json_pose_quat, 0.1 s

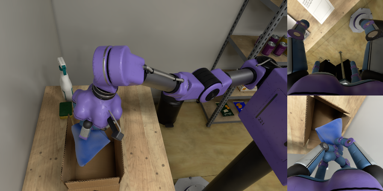R 804 -61 394, 27 -5 -96, 87 -42 26, 0, tips 0 20 148, 13 -3 180, 0 -23 109, -13 3 180. L 444 406 299, 0 0 -100, 0 -100 0, 195, tips 0 110 179, 110 0 179, 0 -110 179, -110 0 179. Camera 781 300 940, -24 -64 -73, -97 21 13
{"right": {"position": [0.804, -0.061, 0.394], "rotation": [0.094, 0.837, 0.529, 0.101], "gripper": 0.000, "thumb": [0.000, 0.020, 0.148], "index": [0.013, -0.003, 0.180], "middle": [0.000, -0.023, 0.109], "ring": [-0.013, 0.003, 0.180]}, "left": {"position": [0.444, 0.406, 0.299], "rotation": [0.000, -1.000, 0.000, 0.000], "gripper": 0.195, "thumb": [0.000, 0.110, 0.179], "index": [0.110, 0.000, 0.179], "middle": [0.000, -0.110, 0.179], "ring": [-0.110, 0.000, 0.179]}}

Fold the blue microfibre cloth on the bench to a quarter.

{"right": {"thumb": [0.000, 0.027, 0.138], "index": [0.006, 0.000, 0.176], "middle": [0.000, -0.025, 0.112], "ring": [-0.006, 0.000, 0.176]}}
